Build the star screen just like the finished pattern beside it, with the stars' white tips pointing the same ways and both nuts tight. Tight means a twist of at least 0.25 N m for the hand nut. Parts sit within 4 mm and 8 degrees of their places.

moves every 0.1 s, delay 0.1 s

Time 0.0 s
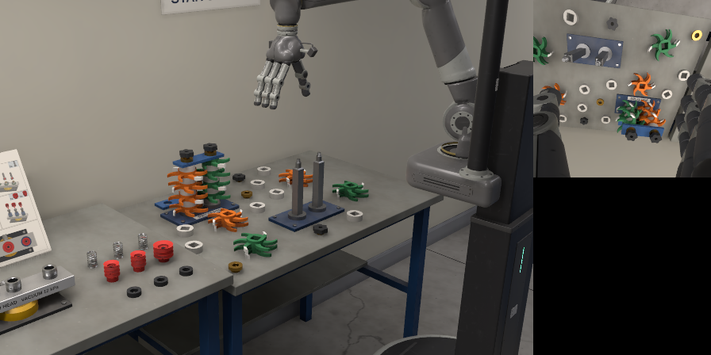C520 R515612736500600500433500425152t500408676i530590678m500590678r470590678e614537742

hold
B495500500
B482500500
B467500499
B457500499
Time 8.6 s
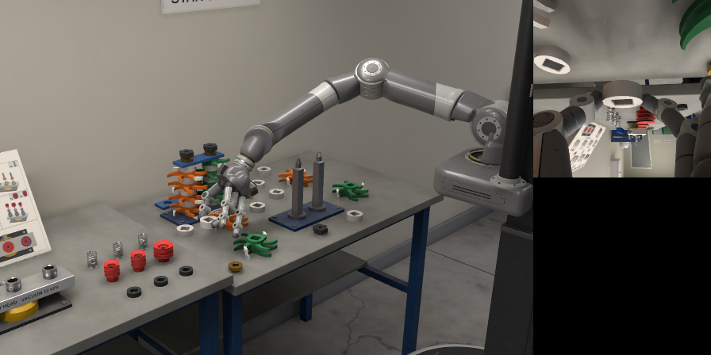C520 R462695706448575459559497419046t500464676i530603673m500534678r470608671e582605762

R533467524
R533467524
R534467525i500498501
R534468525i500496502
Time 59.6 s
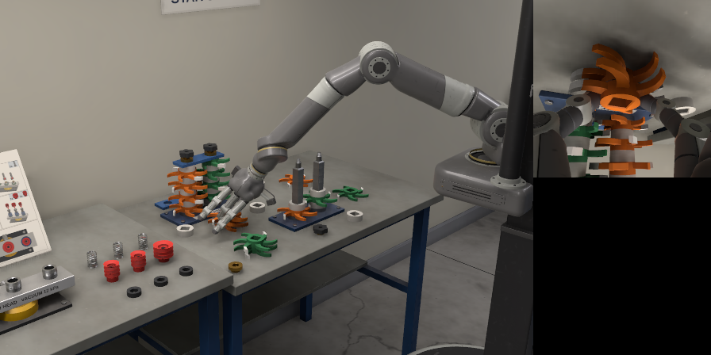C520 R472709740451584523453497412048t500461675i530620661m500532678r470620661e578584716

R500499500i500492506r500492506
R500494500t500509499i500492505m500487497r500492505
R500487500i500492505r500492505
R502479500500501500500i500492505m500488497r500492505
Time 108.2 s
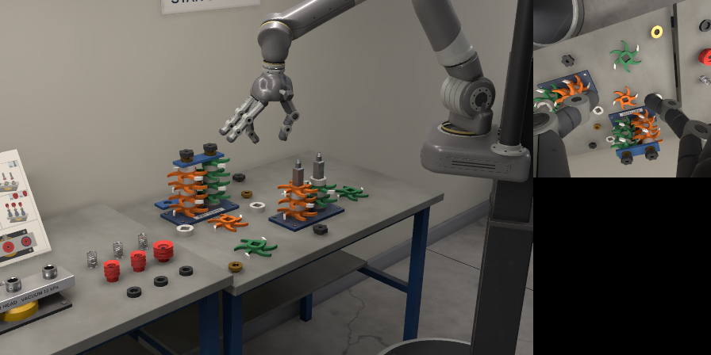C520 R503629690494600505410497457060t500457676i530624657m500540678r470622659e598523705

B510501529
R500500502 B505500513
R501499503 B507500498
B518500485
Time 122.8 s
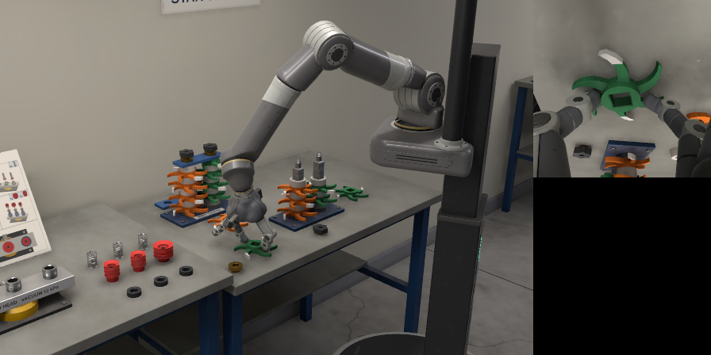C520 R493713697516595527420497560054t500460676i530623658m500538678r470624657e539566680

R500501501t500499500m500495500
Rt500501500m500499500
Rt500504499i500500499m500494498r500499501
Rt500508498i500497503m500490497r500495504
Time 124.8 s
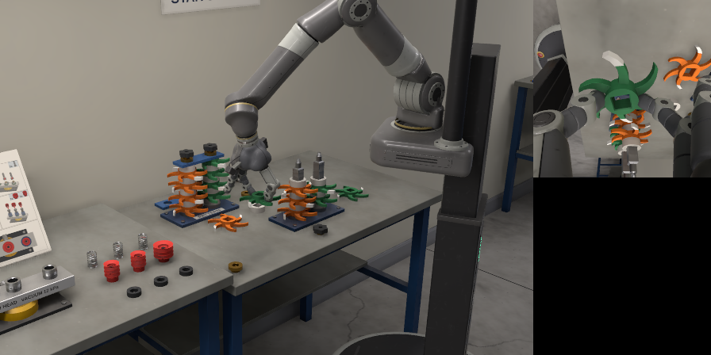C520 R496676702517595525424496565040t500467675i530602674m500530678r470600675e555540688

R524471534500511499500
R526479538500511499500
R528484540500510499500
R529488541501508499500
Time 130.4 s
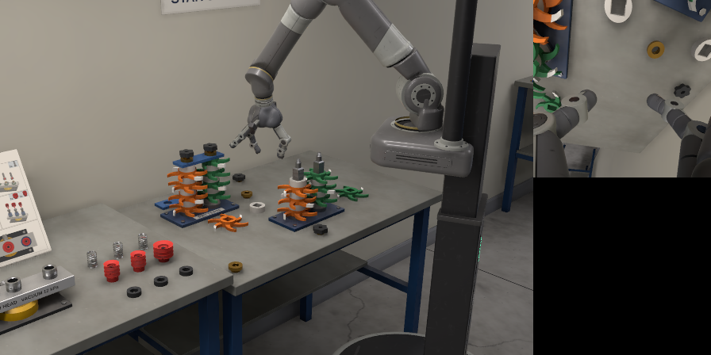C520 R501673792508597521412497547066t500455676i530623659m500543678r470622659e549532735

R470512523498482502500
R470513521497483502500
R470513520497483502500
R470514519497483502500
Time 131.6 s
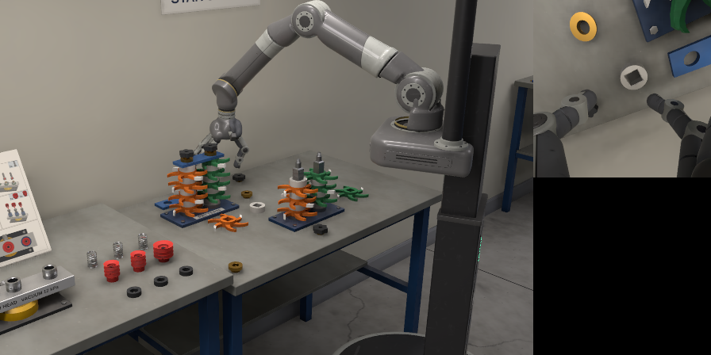C520 R463694813494599508405497469066t500454676i530623659m500543678r470622659e535561769

R486518499498487500500
R492514497499491500500
R495510496499494501500
R498505498
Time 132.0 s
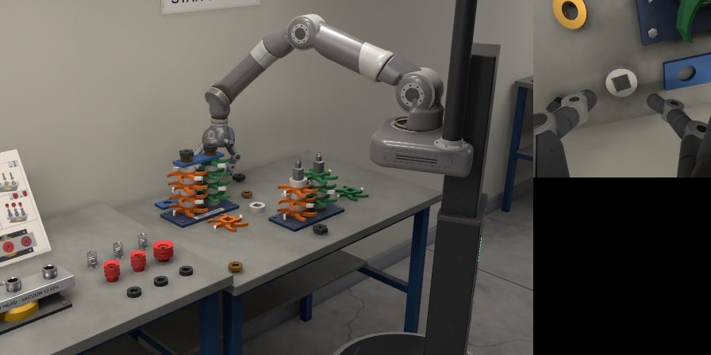C520 R457701813494600505412497453066t500454676i530623659m500543678r470622659e532572774

hold
R500500500500500500500
hold
hold
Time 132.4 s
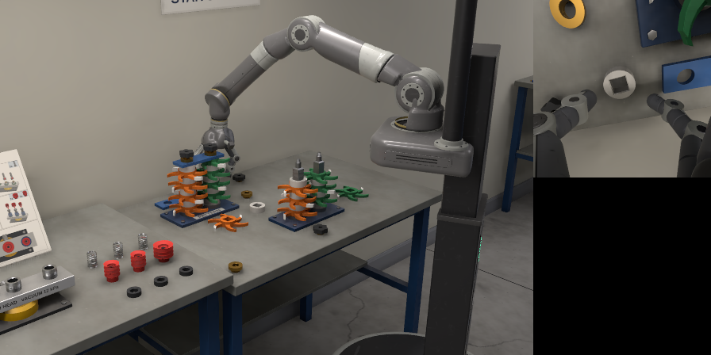C520 R457702812494600504413496452066t500454676i530623659m500543678r470622659e532573775

R501508500
R501517500
R500522501
R499521501t500504500m500496500r500502498
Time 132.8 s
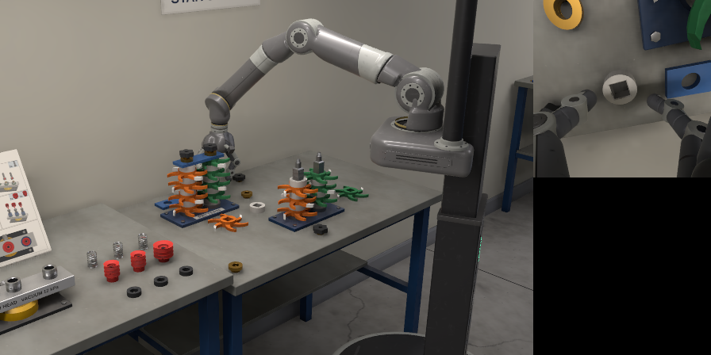C520 R457706812494600504412497452066t500454676i530623659m500543678r470622659e531575775

R500516500t500505500m500495500
R500509500m500495500
R500504500t500505500m500495500r500503497
R500502500t500505500m500494500
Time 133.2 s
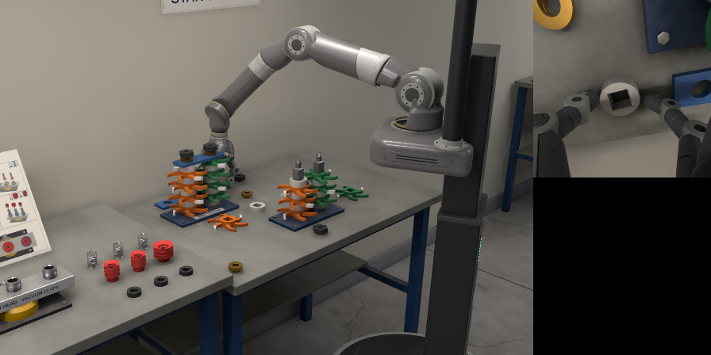C520 R457713813494600504412497452057t500458676i530623659m500539678r470621660e530581776

Rt500505500m500494500
Rt500505500m500494500
Rt500501500m500499500
Rt500504499i500501499m500492498r500503498
Rt500508498i500497503m500486496r500499501
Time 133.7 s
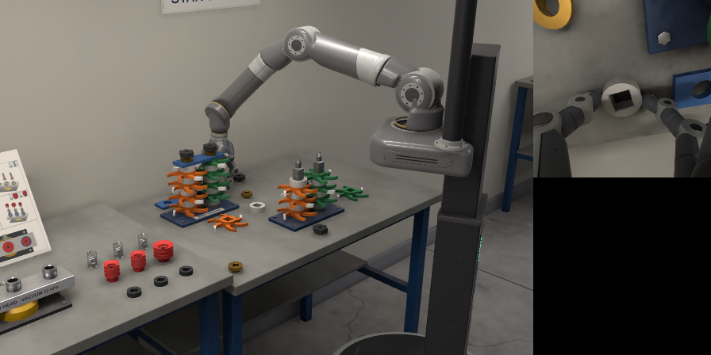C520 R457713813494600504412496452049t500462676i530623659m500535679r470621660e530581776

Rt500512497i500493506m500481494r500494505
Ri500490508m500482495r500492506
Rt500512497i500491507m500482495r500491507
R501499500i500492506r500492505
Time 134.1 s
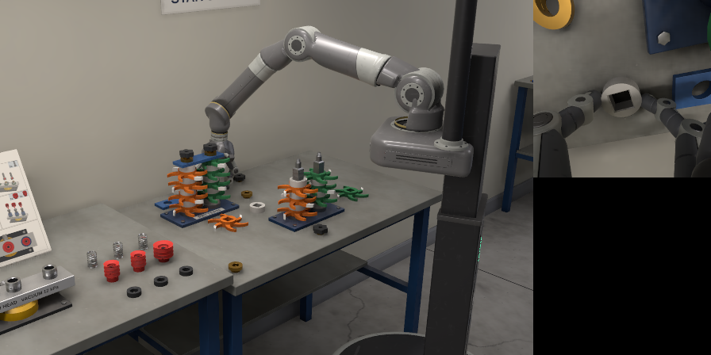C520 R457713813494600504413496452046t500463676i530617664m500533678r470617664e530581776

R501494501r500492505
R503488503i500496502r500492505e502490497
R510481511500498500500r500492505
R519476519500496500500i500499501r500492504
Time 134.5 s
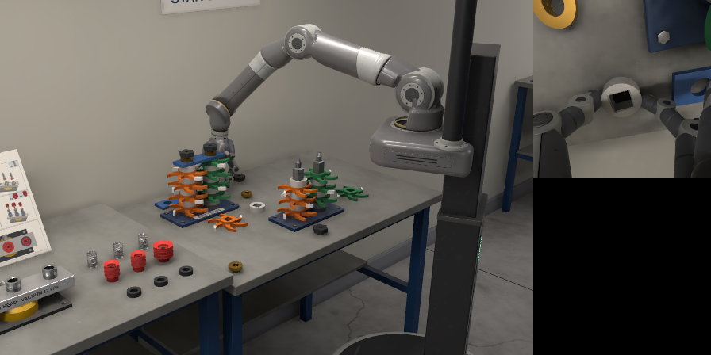C520 R458711813494600504413496452046t500463676i530609670m500533678r470607670e530579776

R531474524500492500500i500494503
R539474521500488500500
R543475514500484499500i500496502r500495502
R545475507500482499500i500495502
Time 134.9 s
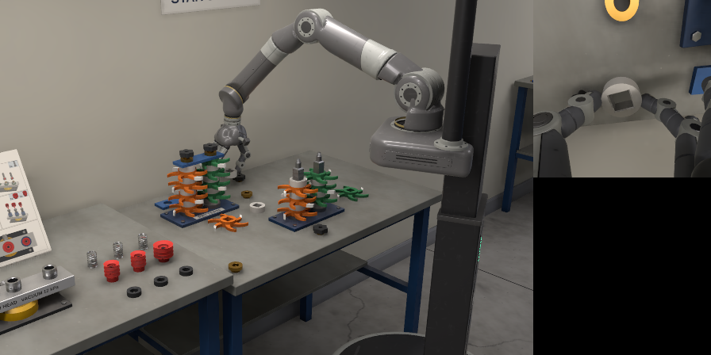C520 R470700822492600504419496441046t500463676i530603673m500533678r470599674e539566781

R544475501499482499500i500495502
R543475496499482499500
R541476491500482499500i500495502
R540476487500481499500
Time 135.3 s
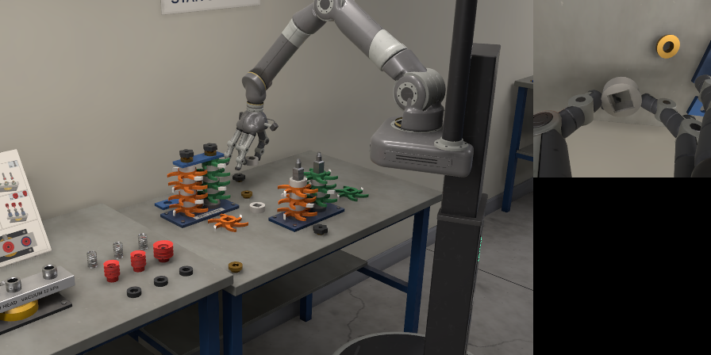C520 R487690824492600502435497424046t500463676i530598675m500533678r470595676e555550785

R539475484499481499500
R538475482499482499500
R537475479499482499500
R536475475499482499500
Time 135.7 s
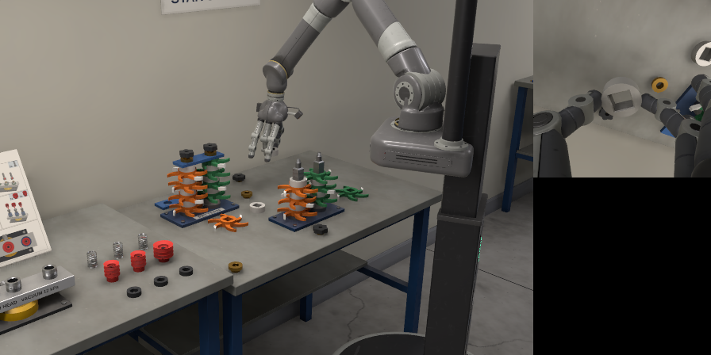C520 R507678817492600500463497407046t500463676i530595676m500533678r470595676e570536783

R535475473500482499500
R534476472500481499500
R533476470499481499500
R533477468499482499500
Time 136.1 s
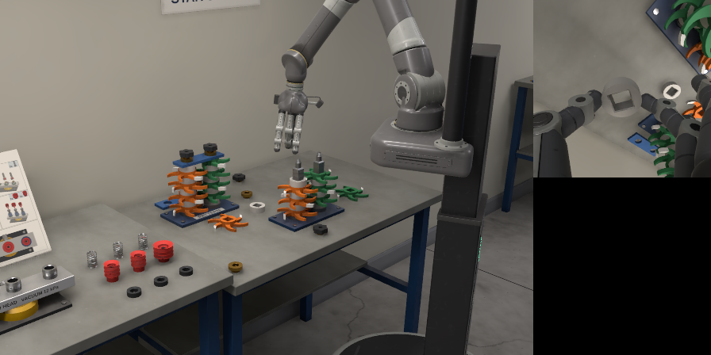C520 R522667805492600499491498400046t500463676i530595676m500533678r470595676e585524774

R532479464499482499500
R530480461499481499500
R527483458499482499500
R523488456499483499500
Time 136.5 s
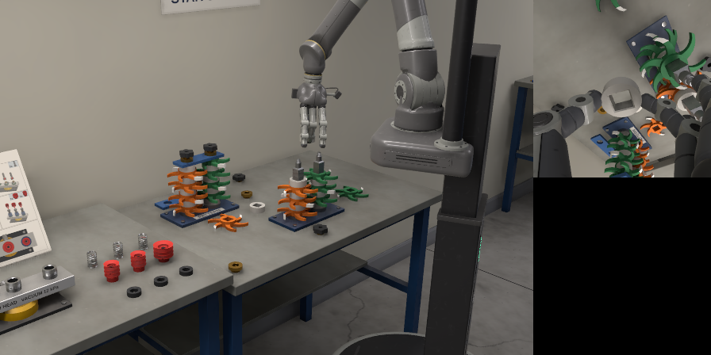C520 R537658790493600497519499402046t500463676i530595676m500533678r470595676e597515758

R514497458499486499500
R506504463499490499500
R500507473499495499500
R497507484499498500500
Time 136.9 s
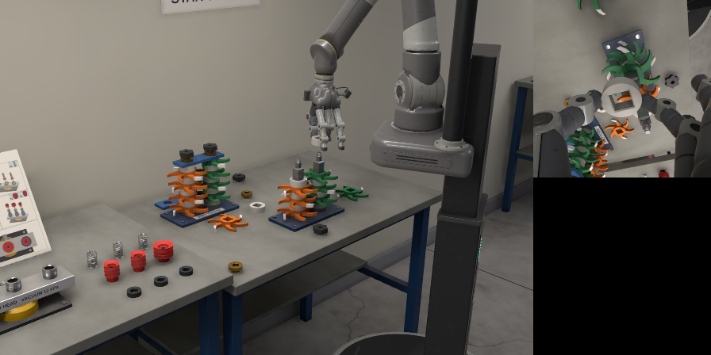C520 R544656772495600496540499408046t500463676i530595676m500533678r470595676e602511742

R497505493
R499502498
hold
hold
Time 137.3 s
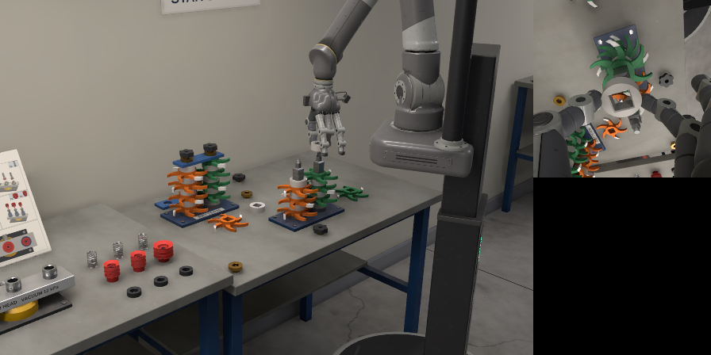C520 R543658768495600496541498409046t500463676i530595676m500533678r470595676e601511743

R500506500
R500513500
R501516499
R501517499
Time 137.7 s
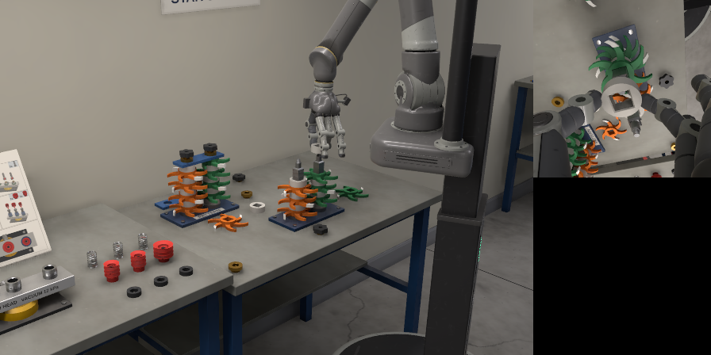C520 R543661768495600495541498409046t500463676i530595676m500533678r470595676e599512746

R501516500
R500514501
R500516500
R500519499
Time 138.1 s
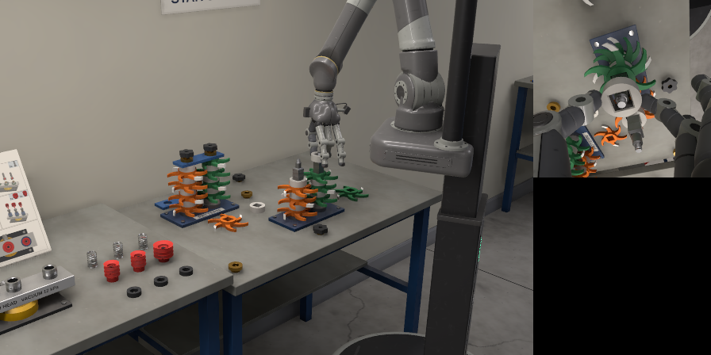C520 R544667768495600495541498409046t500463676i530595676m500533678r470595676e595514754

R500519500
R500516500
R500511500
R500506500
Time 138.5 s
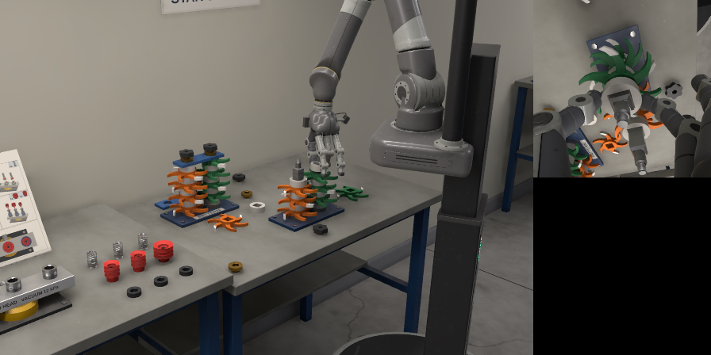C520 R543676768495600495541497409046t500463676i530595676m500533678r470595676e589518762

hold
hold
hold
R500501500t500509498m500487497
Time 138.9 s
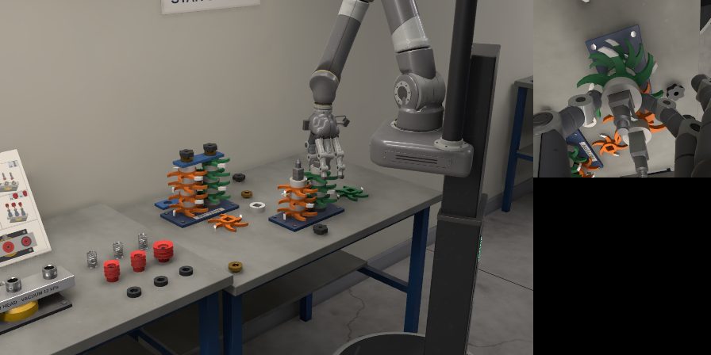C520 R543677768495600495541498409046t500463676i530595676m500533678r470595676e587518763

Rt500503499m500495499
R501499500t500499500m500501500
R501498500t500498500m500502500
R500494500t500497500m500503500
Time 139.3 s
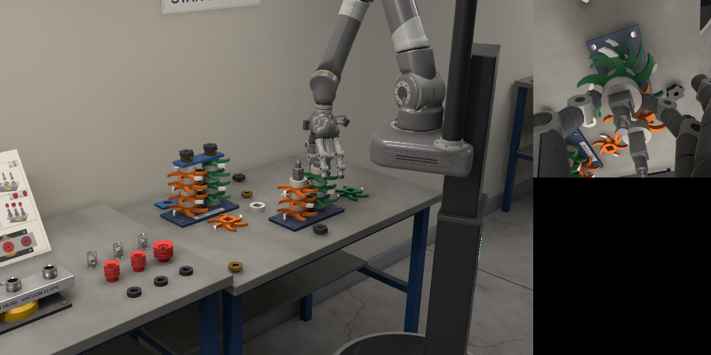C520 R544677768495600495541498409049t500462676i530595676m500534678r470595676e587518763

R499489498500501500500t500496500m500504500
R495481493500502500500t500494500i500514493m500506500r500514493
R489476486500503501500t500496500i500517491r500520489
R479482477499507502500i500517490r500522486
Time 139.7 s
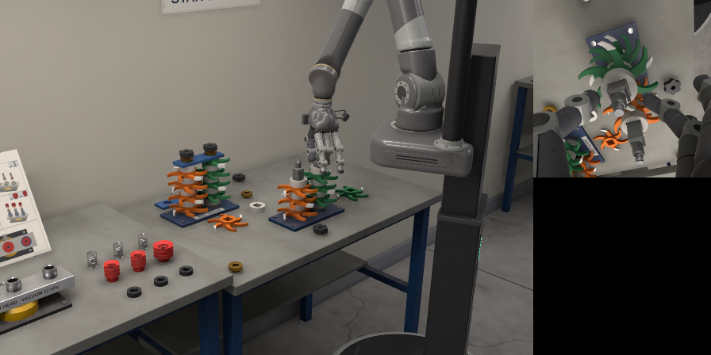C520 R542671766495600496539498408058t500458676i530601673m500539678r470601673e591516758

R470492468498510502500i500516489r500515489
R462501468498511503500i500514490r500511491
R459506471499511504500i500511492r500507494
R458510474499512504500i500506495
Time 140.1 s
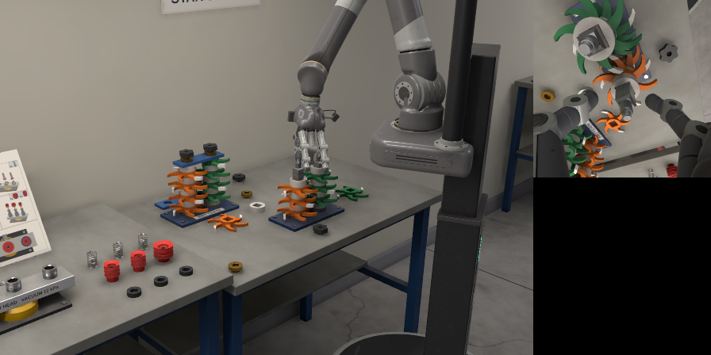C520 R528668753490599495525498403061t500457675i530621660m500541678r470621660e589515752

R457513478498513504500
R456516482499513505500r500501499
R456518485499514505500i500502498
R456520487500514505500
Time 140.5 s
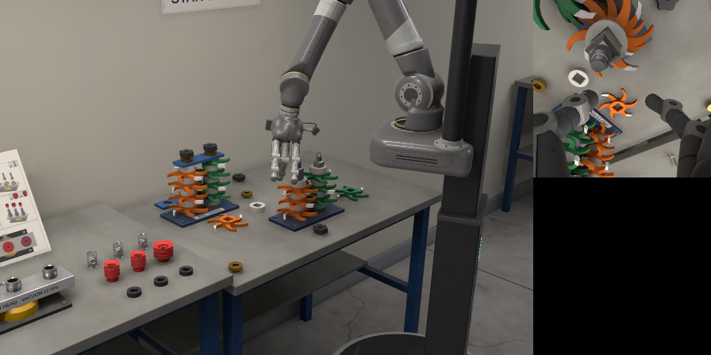C520 R509674743484599497505497400061t500457675i530623659m500541678r470624657e573520751

R456521490500514505500r500501500
R456523492500514505500
R457525495501514505500
R458528497502514506500
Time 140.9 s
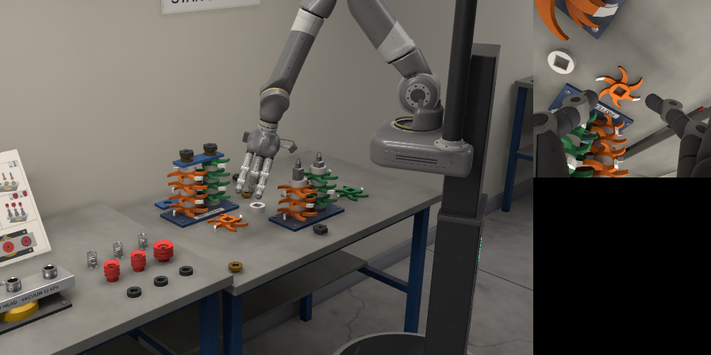C520 R490684739478598500484496401061t500456675i530623659m500541678r470625656e555529743

R460530500502514506500
R468530504501513505500
R477527508501511504500
R486521508502508503500
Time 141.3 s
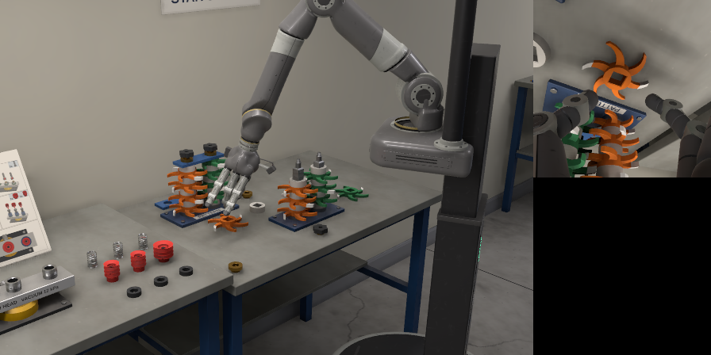C520 R474697739473596507464496407061t500456675i530623659m500541678r470625657e540541732

R493515506502505503500
R498508504
R500503503500501501500
R500500502
